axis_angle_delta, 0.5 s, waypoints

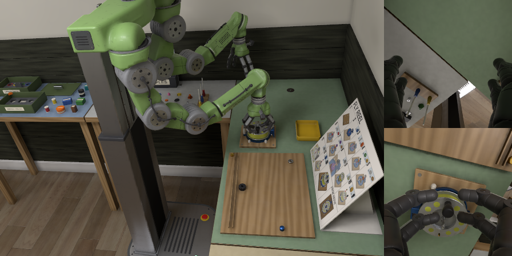R 447 107 84, 0 0 -100, -95 -30 1, 25, tips 19 -20 131, 18 21 130, -18 20 131, -18 -20 131. L 333 485 179, 0 0 -100, 70 -71 0, 126, tips 18 74 147, 18 -74 147, -18 -74 147, -18 74 147. Base. Camera 538 -1178 1041, -24 78 -58, 97 21 -12

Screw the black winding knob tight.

right position: 0.0 0.0 0.5; gripper: 0.9; thumb: 0.0 0.7 0.0; index: 0.0 -0.9 0.0; middle: 0.0 -0.9 0.0; ring: 0.0 0.9 0.0
left position: 0.0 0.0 0.0
base: 0.0 0.0 0.0
